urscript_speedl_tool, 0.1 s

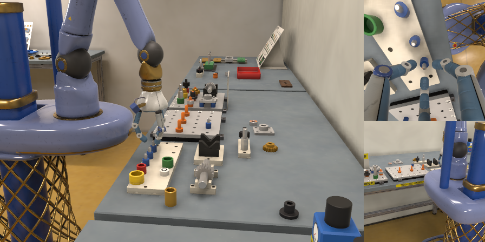R -90 400 1110, 0 100 0, -53 0 85, 34, tips 0 -25 147, 22 12 146, -22 13 146. Base. Camera 446, 0 30 95, 100 1 0

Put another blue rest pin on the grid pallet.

speedl(in_tool([0.002, -0.002, 0.029, 0.00, 0.00, 0.00]), a=5)
rq_move(193)
set_thumb([0.000, 0.000, 0.000])
set_index([0.000, 0.000, 0.000])
set_middle([0.000, 0.000, 0.000])
set_base([0.000, 0.000, 0.00])
